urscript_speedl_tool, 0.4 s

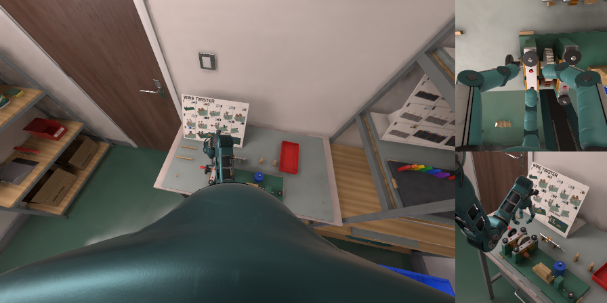R -68 730 374, 0 100 0, 72 0 -69, 37, tips 0 -28 152, 23 13 152, -23 13 152. Base. Camera 912, 0 87 50, 100 0 0

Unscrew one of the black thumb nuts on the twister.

speedl(in_tool([0.002, -0.004, 0.049, 0.01, 0.00, 0.55]), a=5)
rq_move(184)
set_thumb([0.000, 0.000, 0.000])
set_index([0.000, 0.000, 0.000])
set_middle([0.000, 0.000, 0.000])
set_base([0.000, 0.000, 0.000])
